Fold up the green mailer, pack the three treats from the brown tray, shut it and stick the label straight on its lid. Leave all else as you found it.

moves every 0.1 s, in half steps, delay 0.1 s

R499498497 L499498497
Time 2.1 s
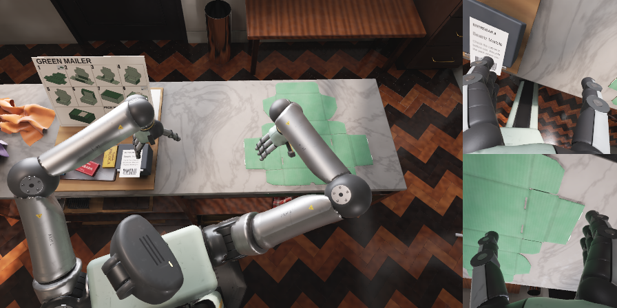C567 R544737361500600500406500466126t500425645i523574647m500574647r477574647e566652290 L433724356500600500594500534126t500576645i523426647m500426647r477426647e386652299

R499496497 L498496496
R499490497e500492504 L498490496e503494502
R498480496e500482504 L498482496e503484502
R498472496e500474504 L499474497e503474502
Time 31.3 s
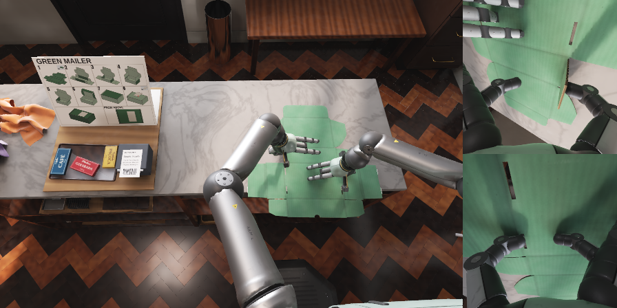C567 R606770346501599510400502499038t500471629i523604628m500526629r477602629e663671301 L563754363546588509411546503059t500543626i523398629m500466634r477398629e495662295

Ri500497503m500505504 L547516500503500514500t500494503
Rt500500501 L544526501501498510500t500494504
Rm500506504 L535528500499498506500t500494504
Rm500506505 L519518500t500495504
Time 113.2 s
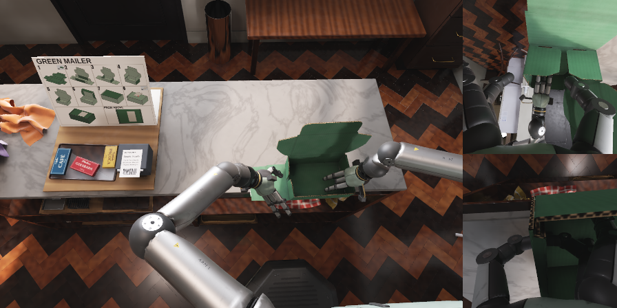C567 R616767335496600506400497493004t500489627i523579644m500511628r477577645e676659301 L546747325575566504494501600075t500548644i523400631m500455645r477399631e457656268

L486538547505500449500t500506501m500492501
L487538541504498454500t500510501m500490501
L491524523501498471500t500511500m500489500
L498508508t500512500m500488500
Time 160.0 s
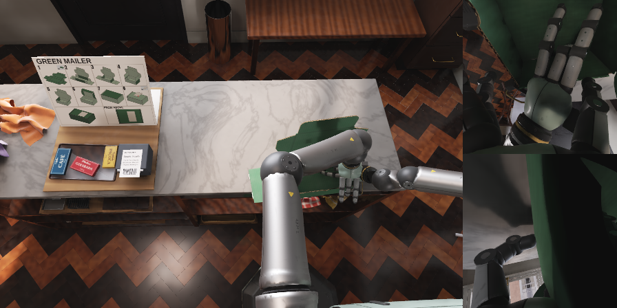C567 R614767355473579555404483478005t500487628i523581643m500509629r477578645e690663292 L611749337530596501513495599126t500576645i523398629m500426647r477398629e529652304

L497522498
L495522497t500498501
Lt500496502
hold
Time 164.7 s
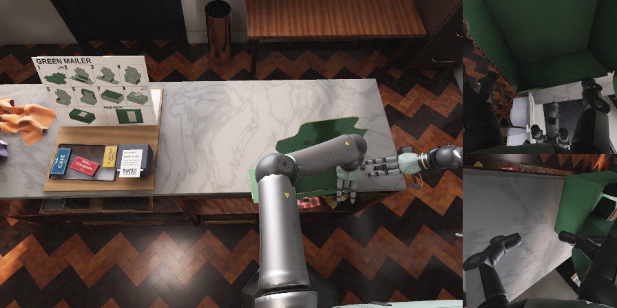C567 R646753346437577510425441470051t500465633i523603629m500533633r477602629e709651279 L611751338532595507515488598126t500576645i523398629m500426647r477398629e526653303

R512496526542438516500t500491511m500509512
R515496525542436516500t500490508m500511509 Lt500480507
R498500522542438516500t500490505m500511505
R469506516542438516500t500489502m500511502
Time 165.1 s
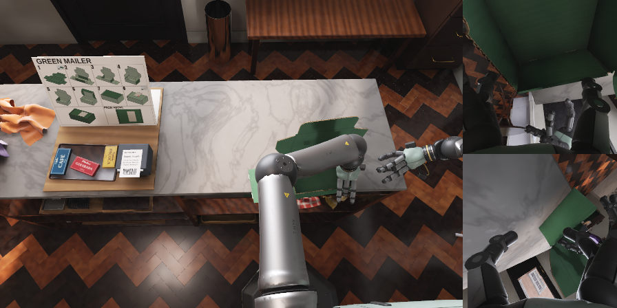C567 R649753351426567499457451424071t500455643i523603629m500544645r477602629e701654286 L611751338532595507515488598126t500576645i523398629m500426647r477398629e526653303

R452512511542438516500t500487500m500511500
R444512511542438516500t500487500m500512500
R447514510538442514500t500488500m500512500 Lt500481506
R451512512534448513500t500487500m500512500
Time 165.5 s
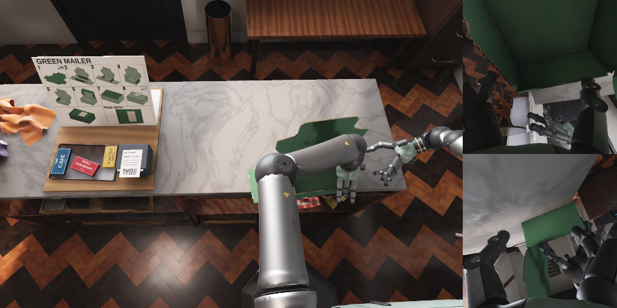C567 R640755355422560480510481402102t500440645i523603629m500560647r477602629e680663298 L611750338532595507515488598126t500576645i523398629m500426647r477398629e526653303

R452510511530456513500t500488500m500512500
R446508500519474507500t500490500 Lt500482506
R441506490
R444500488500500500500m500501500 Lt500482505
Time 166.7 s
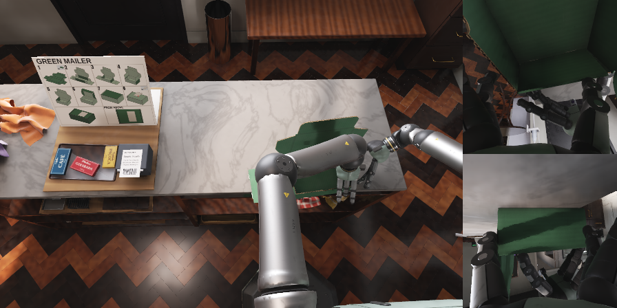C567 R621758351425559470537500407126t500422644i523603629m500574647r477602629e673664301 L611751338532595507515488598126t500576645i523398629m500426647r477398629e526653303

Rt500505502
Rt500507503
Rt500509504
Rt500510504
Rt500511504
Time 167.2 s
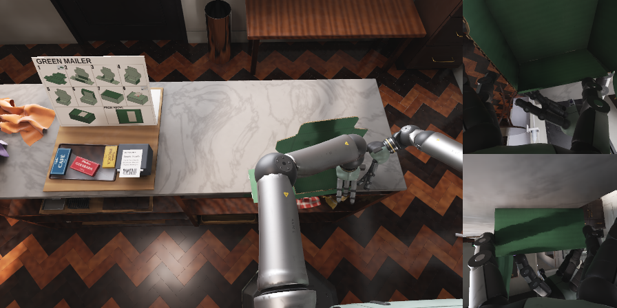C567 R621758350425559470537500407126t500419643i523603629m500574647r477602629e674663301 L611751338532595507515488598126t500576645i523398629m500426647r477398629e526653303

hold
Rt500511505 L485520493
R501498491t500511505 L487516495
R500498488t500511505 L488512497t500483506
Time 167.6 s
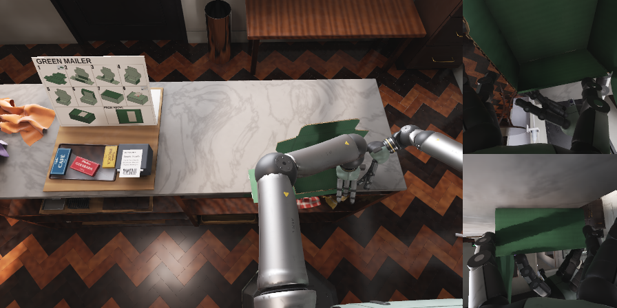C567 R620758350425559470537500407126t500421643i523603629m500574647r477602629e674663301 L611750338531595507515488598126t500576645i523398629m500426647r477398629e526653303

Rt500512505 L490510497
R500500488
R501500487t500512505 Lt500487504
R500500484 Lt500488504
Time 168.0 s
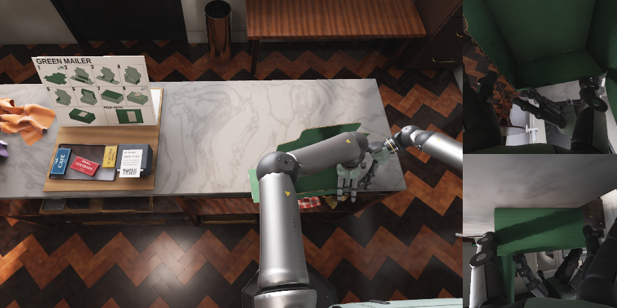C567 R621758349425559471536500407126t500422644i523603629m500574647r477602629e675662301 L611750339531595506514490598126t500572647i523398629m500426647r477398629e527653303

R500500484500498500500t500513505 Lt500490503
Rt500514505 L487520495t500491503
Rt500515505 L484522495t500492503
Rt500516505 L483526494t500493502
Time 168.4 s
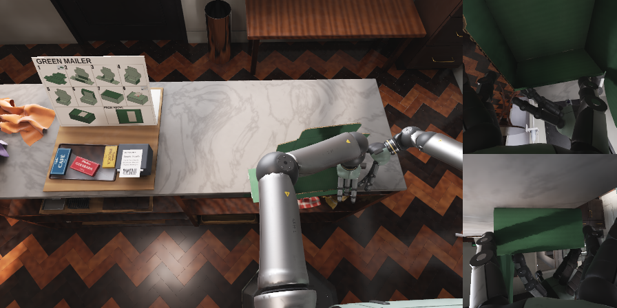C567 R621758349425559471536500407126t500421644i523603629m500574647r477602629e676661300 L611749338531595506514489598126t500571647i523398629m500426647r477398629e527653303

Rt500517506 L481530496t500494502
Lt500495502
Rt500518506 Lt500495502
Lt500495502
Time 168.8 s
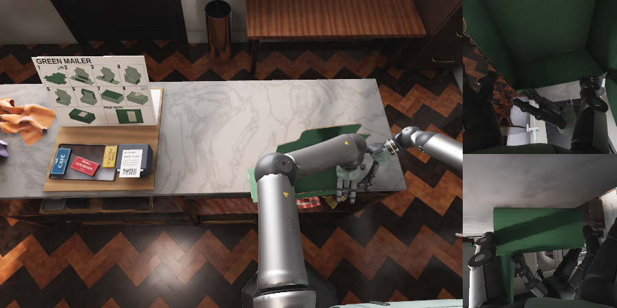C567 R621758348425559471536500407126t500422643i523603629m500574647r477602629e676661300 L611750338532595507515488598126t500573646i523398629m500426647r477398629e526653303

Rt500519506 Lt500495502
hold
Lt500496501
Rt500519507
R501500494 Lt500497501
R500500500t500520507 L484522500
L488514497
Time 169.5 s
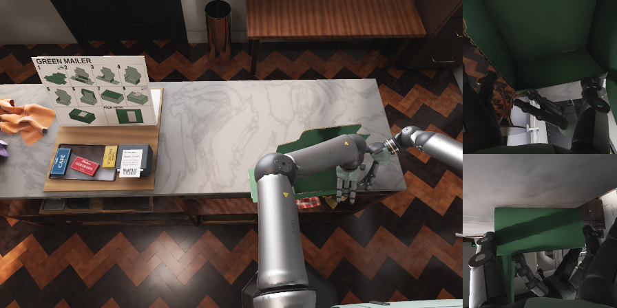C567 R621758349425559471537500407126t500425645i523603629m500574647r477602629e675662301 L611750337532595507515488598126t500575645i523398629m500426647r477398629e526653303

L493504496
Rt500515504 L497496493
R502502492t500513504 L500486488
R502500501t500510503 L498478487t500498501
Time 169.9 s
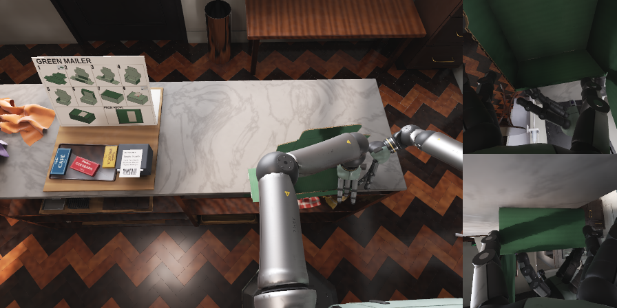C567 R621758350425559470537500407126t500430647i523603629m500574647r477602629e675662301 L611750337530595504514491599126t500574646i523398629m500426647r477398629e527653303

R501498514t500503501 L495470490
R498496520t500493498 L489466491t500503499
R504494521t500487496 L486468492
R540484519t500487496 L492478493
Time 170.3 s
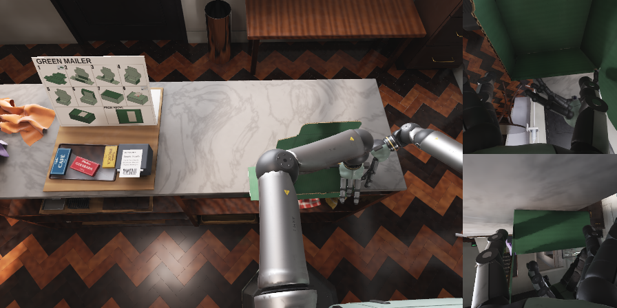C567 R622758353425559470537500407118t500438650i523603629m500574647r477602629e672665301 L610744335529596502513494599126t500572646i523398629m500426647r477398629e525649304

R573478514t500491496 L498492496t500502499
R560482505
hold
Rt500498499
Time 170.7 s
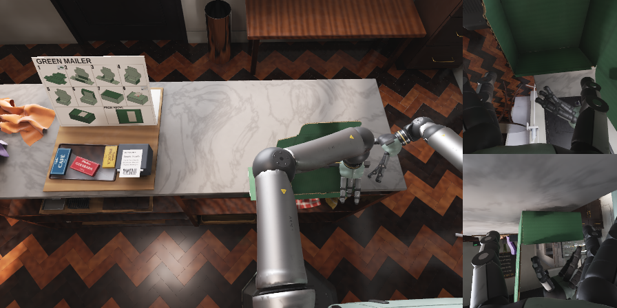C567 R633755357425559470537500407126t500426646i523603629m500574647r477602629e672667300 L610741335529596501513495599126t500575645i523398629m500426647r477398629e524648304

hold
hold
hold
R499496495 L498498496
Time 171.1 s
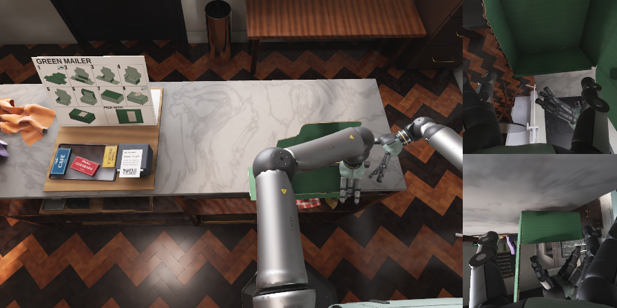C567 R632755357425559470537500407126t500424645i523603629m500574647r477602629e672667300 L609741335529596501513495599126t500575645i523398629m500426647r477398629e524648304

R495496492
hold
hold
R503490483498512496500t500501500 L482492491504508500500m500501500
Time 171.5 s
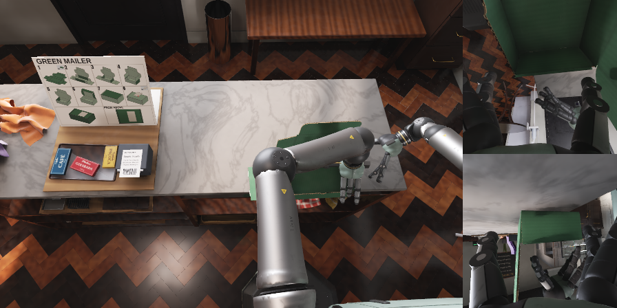C567 R632755356425559470537500407126t500424645i523603629m500574647r477602629e672667300 L609741335529596501513495599126t500575645i523398629m500426647r477398629e524648304

R509486470495522492500t500505500m500496499 L466488487508514498500t500496500m500504500
R514482464496526491500t500508500m500493500 L458488484508518498500t500493500m500507500
R513484463496526491500t500510500m500490500 L459490483507518497500t500490500m500510500
R515480460496532488500t500511500m500490500 L452488483509522496500t500489500m500511500
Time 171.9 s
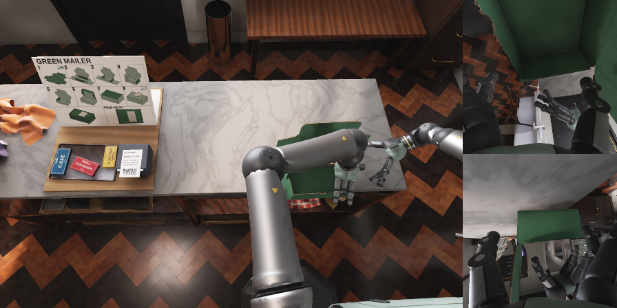C567 R634753352424561478524496403123t500428645i523603629m500570647r477602629e685656298 L604740333530595503522490597124t500572645i523398629m500430647r477398629e517646304

R519476446493542484500t500510500m500489500e595452438 L434486477512530496500t500491500m500511500
R514470441488550481500t500508500m500489500e598468421 L421484472515534495500t500492499m500511499
R499468455480550479500t500506500m500489500e569486436 L410480467517538494500t500494499m500511499e404474470
R483470474473548479500t500506500m500489500 L404482470510524495500t500494500m500511500
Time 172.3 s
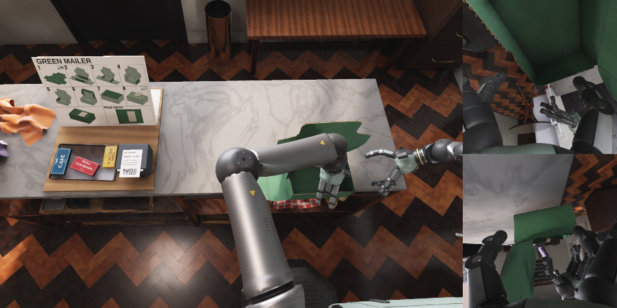C567 R638748341429570500487487402097t500441645i523603629m500555647r477602629e709645281 L588737327535594505544479587097t500560645i523398629m500445647r477398629e494641299

R475478483471548478500t500506499m500489498 L400498484486470492500t500494500m500505500
R473480486469548477500t500507500m500489494 L395514496464422490500t500492500m500506501
R477478488468548479500t500508499m500489489 L395520496455406489500t500491500m500504500
R476480490470550480500t500509499m500489486 L395522493455402489500m500501500e424524440
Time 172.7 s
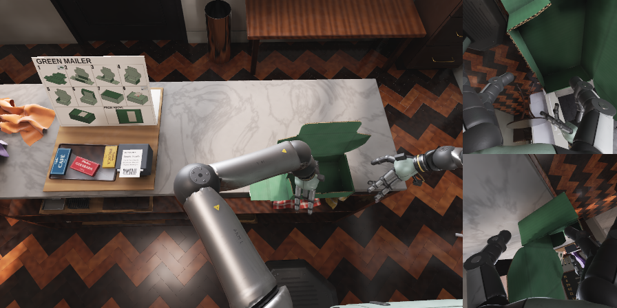C567 R634744338441581507454474415079t500446645i523603629m500543645r477602629e711642279 L569736325539592505523485596085t500555645i523398629m500452647r477398629e479643290

R467490492476552481500t500509496m500490489e476492528 L394522495455400489500t500494500i500502502m500515499r500502502
R460502497481556481500t500509493m500490493e464496541 L394520497455402489500t500502500i500499500m500501500r500499500
R455506501481558481500t500509491m500490498 L394520497455400489500t500500499
R454506503480558483500t500510488m500494499 L395518496455400489500m500496500
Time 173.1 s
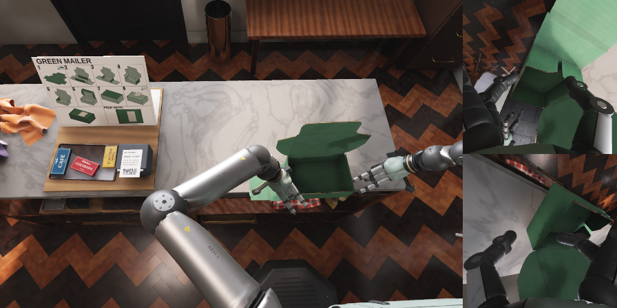C567 R628742337457590511422469446056t500456642i523603629m500530631r477602629e707640283 L547741324543590504452519585069t500548645i523398630m500462646r477398630e462648276

R455506501480556483500t500510489m500495500 L401516494457404490500t500489499i500502502m500514498r500504503
R460508501483550483500t500509493m500498500 L406522486461408488500t500498500i500499499m500498500r500501500
R468514502491530480500t500508497 L416548473479422480500t500498500
R478518501498510480500t500506500 L422572463497436477500r500498498
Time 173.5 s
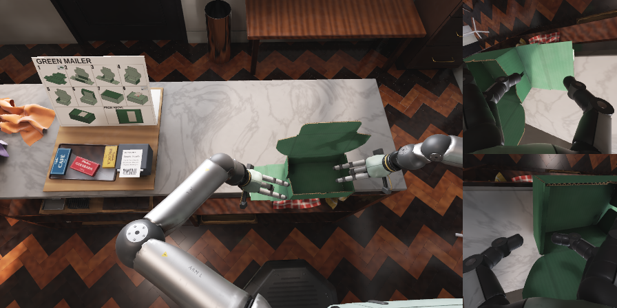C567 R618744338474596512404476487037t500468629i523603629m500523631r477602629e694641294 L524745323547588508413544520062t500545645i523399631m500465646r477400631e451651260

R482520499500504481500t500496503m500499499 L423582456503440476500r500499500
R485524498500502481500t500504500m500499500e430504535 L434570463503448479500r500500501
R489536498498502480500 L462538477504470489500r500500501
R496544500498502480500
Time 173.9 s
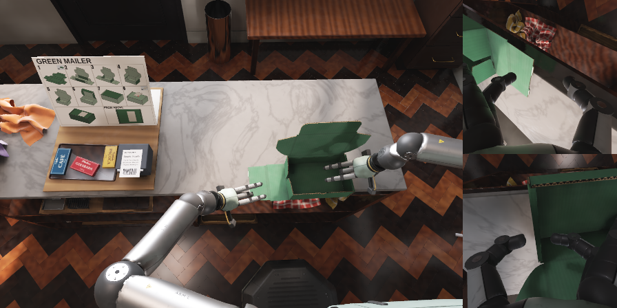C567 R614749338489599511401490493034t500471630i523603629m500522630r477602629e681642302 L508761316553580529422559480072t500546645i523399630m500456647r477397629e444656241

R502546497497502482500
R505542496497502482500m500501500 L506506501r500499499
R504532498498500485500 L505532499
R502528497496500488500 L504556498e515526530
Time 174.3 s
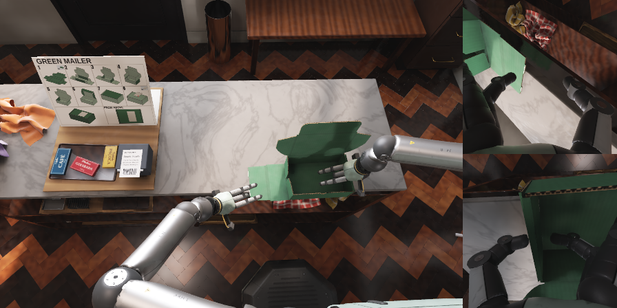C567 R614759338504600509400505495029t500475629i523603629m500522631r477602629e668647306 L506763315552579533423560478072t500546645i523399630m500456647r477399631e444656239

R502526497496500488500 L501566498
R504522498497500489500t500502500m500497500 L504556500
R504512498t500505500m500494500 L519534500
Rt500508500m500491500 L532508501
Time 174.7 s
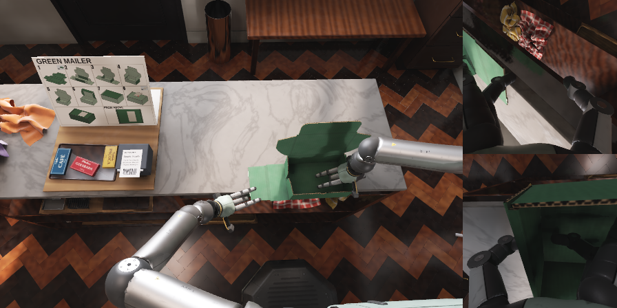C567 R614765338513599506401514494029t500476629i523603629m500523631r477602629e659651308 L507777316553579532423560478072t500546645i523399630m500456647r477399631e447663245

Rt500505500m500498500 L538498499
Rt500504498i500498501m500493496r500497502 L535490500501500498500
Rt500510494i500496504m500486491r500494505 L528470500500502496500
Rt500516489i500494505m500478484r500494505 L522448502504502493500m500492500
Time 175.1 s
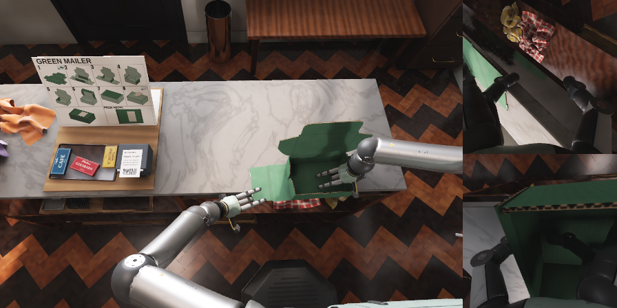C567 R615765338514599506401515494020t500478630i523602630m500516630r477602630e659651308 L512777316553578533424561478066t500546645i523399630m500462646r477399631e448665246

Rt500517489i500494505m500482488r500494505 L527440502506502490500m500488500
R490498497t500519490i500494505m500486494r500494505 L534440502505504487500m500485500
Ri500494505r500493505 L538436507505508484500m500483500
Ri500494505m500488495r500493505 L534444509507510485500m500486500
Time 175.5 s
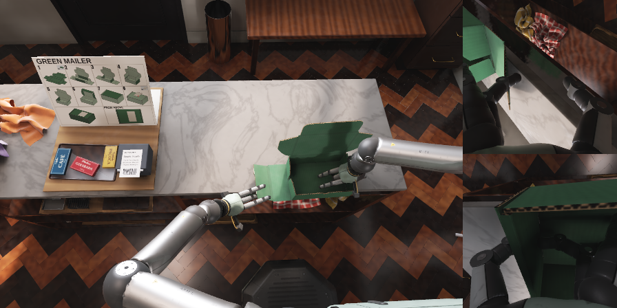C567 R615765338514599506401514494005t500481628i523598633m500504623r477595635e660651308 L517766316559573534428567481067t500546645i523399630m500461646r477399631e446661242

Rt500516490i500494505m500488494r500493504 L520466505505506491500m500491500
Rt500513492i500493505m500491496r500493504
Rt500511493m500494497r500493504 L503496499m500498500
Rt500509494m500496499r500493504 Lm500500501
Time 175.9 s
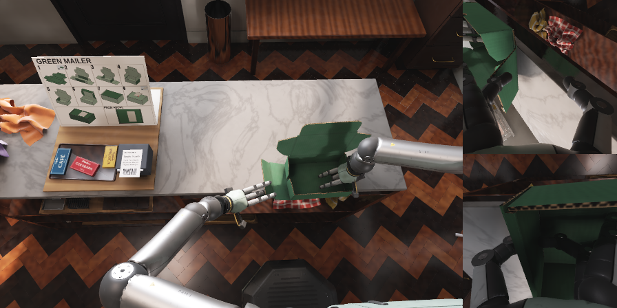C567 R615765338513599506401513494005t500482630i523594637m500505625r477589639e660651308 L521759317566567534433573486079t500546645i523399630m500449646r477399631e445659242

Rt500508495m500498500r500493504 Lm500501500
Rt500507496m500499501r500493504 Lm500502500
Rr500493504 L504498500m500503500
Rt500506496 Lm500503500
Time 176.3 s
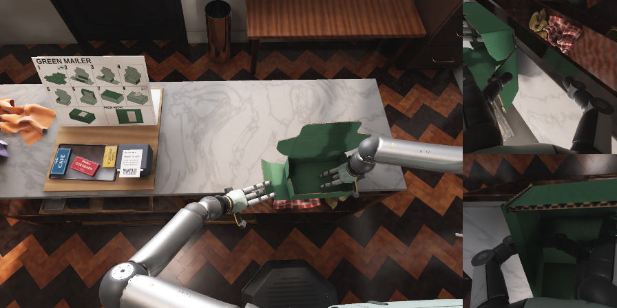C567 R615765338513599506401513494006t500482630i523593637m500505625r477587641e660651308 L521758317566567534433573486077t500546645i523399630m500451647r477399631e445659242

Rm500499500 Lm500504500
Rt500505497
Lm500503500
Rm500500499 L504500500500502500500
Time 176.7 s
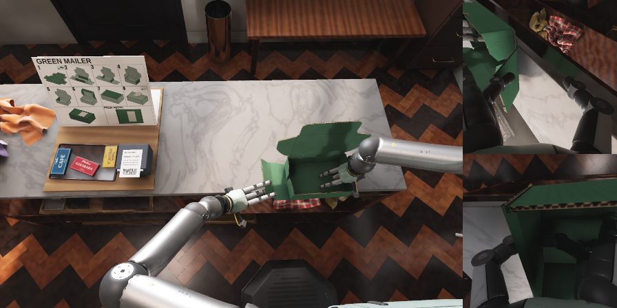C567 R615765338512599506401513494006t500482630i523593637m500506626r477586641e660651308 L521758318566567534433573486073t500546645i523399630m500454646r477399631e445659242

L524488507502508492500t500496495m500504496
L553470520506516483500t500495494m500506493e514510534
Rm500499499 L571468529506520478500t500492489m500508488
Rt500507496m500497498 L578474533506520483500t500495493m500504493
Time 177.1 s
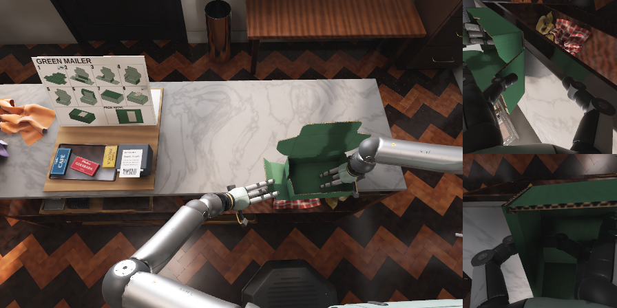C567 R615765338512599506401513494007t500482630i523593637m500506625r477586641e660651308 L526755320573561531438578492065t500543642i523399630m500460643r477399631e446660245

Rm500496498 L576482529504520489500t500497494m500503493
Rt500510496m500493497 L571484529502520492500t500498497m500502496
L573490523495508497500t500499498
L575494515490494501500t500499498
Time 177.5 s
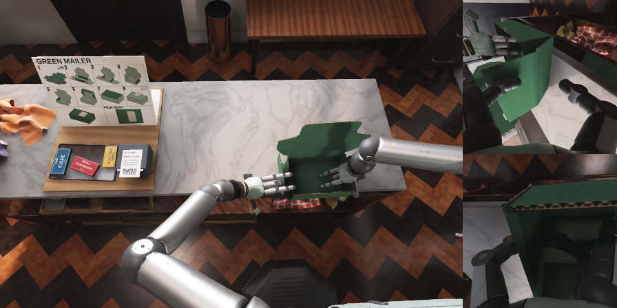C567 R615765338512599506401512494006t500482630i523593637m500506625r477586641e660651308 L543751326583552521446584504052t500537634i523399630m500466634r477399631e453665256

Rt500508496m500495498 L564494510491490507500t500499499
Rt500507497m500496499 L545488511496494511500t500498502i500500499m500505498r500500499e518494532
Rm500497499 L538486514497498521500t500494502i500503503m500511497r500503502
Rt500506497 L537492513498500531500t500500499i500498498m500498501r500497498
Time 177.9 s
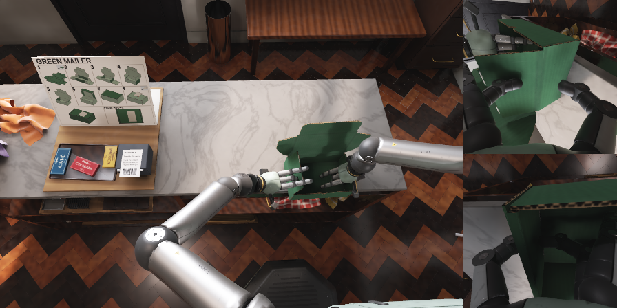C567 R615765338512599506401513494006t500482630i523592638m500506626r477586641e660651308 L556749330580556521443582497048t500535632i523399631m500469631r477399631e458667263

Rt500506497m500498499 L533502511497500547500m500493503r500496496
Rt500505498m500499500 L526512507495500562500m500488504r500493493
Rr500495502 L517510503497500552500m500489504r500496496
Ri500498501r500496502 L507504500499500525500m500491503
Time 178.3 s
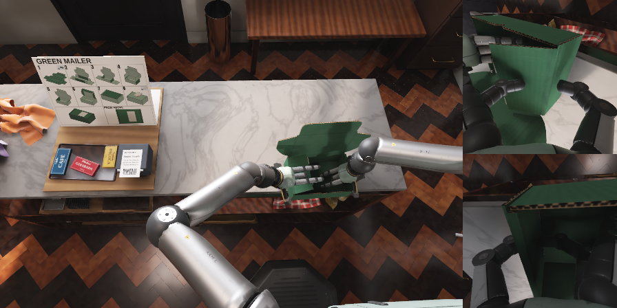C567 R614765338513599506401513494006t500482630i523592638m500506626r477586641e660651308 L562750332557580519419559495046t500534631i523398630m500470631r477401632e466662276

Rm500500501r500497502
Rm500499500
Ri500496503
Ri500495503r500498501 L509512501501498526500m500499501
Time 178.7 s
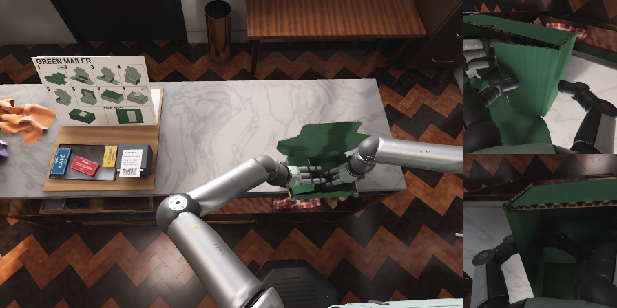C567 R615765338513599506401513494006t500482630i523592637m500506627r477586641e660651308 L562751332548585519414550494054t500535631i523397629m500463633r477401632e469661280

Rt500504498r500499500 L520528502504496559500m500500501e607484585
Ri500499501m500499500 L520528505507498567500m500502500e632482591
Ri500497502m500500501 L509522508508498556500m500503500e620488568
Rm500499500r500499500 L495522504512498535500
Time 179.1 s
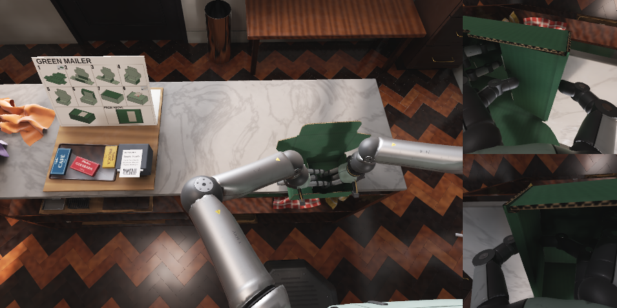C567 R615765338512599506401513494006t500483630i523592638m500506627r477586641e660651308 L564755333519596522402521494055t500535631i523397629m500463633r477401633e486658292

Ri500500499m500498499r500498501 L487526502512498514500m500503500
Ri500501500r500497502 L478528501513498505500t500499499m500503499
L473526502515500502500t500499500m500504500
L471520501515500502500m500504499
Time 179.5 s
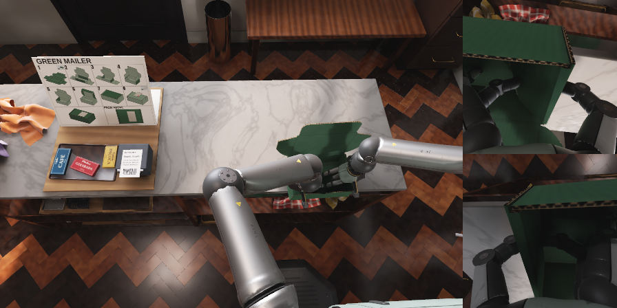C567 R615765338512599506401513494006t500483630i523592638m500507627r477586641e660651308 L562761334503595530400505493053t500535631i523397629m500464633r477401633e494660296

Rm500499500r500498501 L472512500517498503500m500504499
Ri500498502m500498499 L473506502518498501500m500505499
Ri500497502r500497502 L473500502516500500500m500504500
Rt500504499m500496499r500496502 L483498501513500501500t500497498m500502500
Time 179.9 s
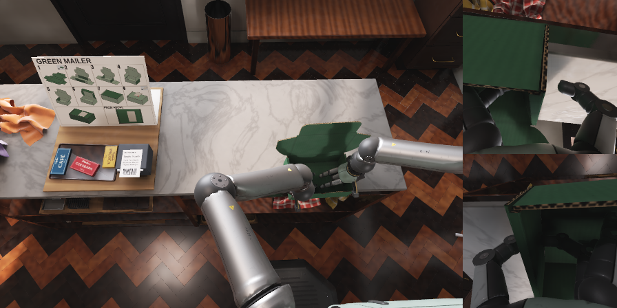C567 R614765338512599506401513494007t500483630i523593637m500508627r477587641e660651308 L556764335502591542400505493052t500535631i523397629m500465632r477401633e489662293

Ri500498501m500496498 L497496501513498501500t500495498
Rr500495502 L507498500511500502500t500492499
Rm500498499r500496502 L512498500504500500500t500501502m500503500
Ri500501499m500499500r500498501 L510500499t500498500i500503503m500512497r500498498
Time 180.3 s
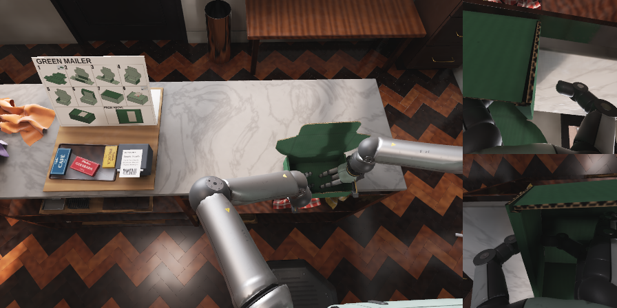C567 R614765338512599506401513494006t500484630i523591638m500507628r477585641e660651308 L555763336501587550400505494047t500530629i523397629m500465632r477401633e488663292

Ri500502498r500501500 L510500499t500494498i500506505m500521493r500501500
Ri500503498m500500501r500503499 L510500499t500489496i500506505m500524491r500504503
Rt500503499i500504497r500504498 L510498499t500487495i500506505m500524489r500505504
Ri500504497r500505497 L508498498t500493498i500506505m500513495r500505504
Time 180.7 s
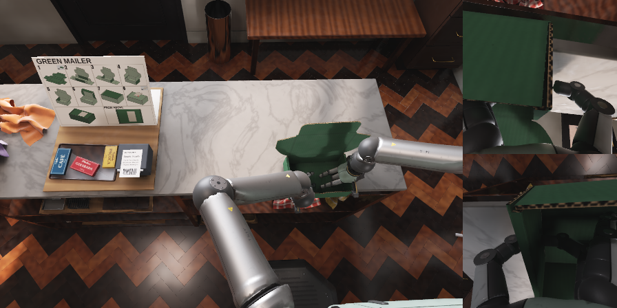C567 R614765338512599506401513494007t500485630i523592638m500509629r477587641e659651308 L558764336501587550400505494026t500524628i523402633m500481628r477407637e490664293

Ri500504497m500499500r500505497 L505498499t500494498i500506505m500511495
Rt500501499r500504497 L505498499i500507505m500509497r500502501
Rr500503498 Lt500484493m500518490e507496504
Ri500501500m500499500r500499500 Lt500483492m500519489
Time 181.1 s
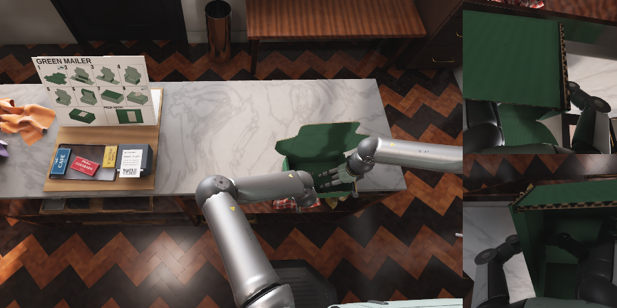C567 R614765338513599506401513494007t500485630i523595636m500510629r477592638e659651308 L559763336501587550400505493017t500521627i523408638m500486626r477410640e491664293

Rt500500501i500498501m500500501r500498501 Lt500482492i500503502m500520489r500503502
Rt500499500i500499501m500501500 Lt500482491i500504502m500520488r500505503
Ri500498502m500502500 Lt500484492m500516492
Rt500499500r500499501 Lt500484492r500502501
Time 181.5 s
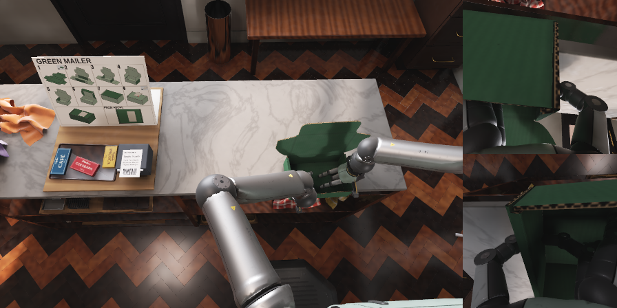C567 R615765338513599506401514494009t500484630i523596635m500510630r477591638e659651308 L559763336501587550400505493005t500515627i523414641m500492625r477414642e491663293

Rt500498500m500503500 Li500504502r500502501
Rt500494500i500499500m500506500 Li500504502m500517490
Rt500492499i500502498m500509501r500505497 L504500500
Rt500492499i500503498r500509494 Lt500485490i500503502m500517489r500502501
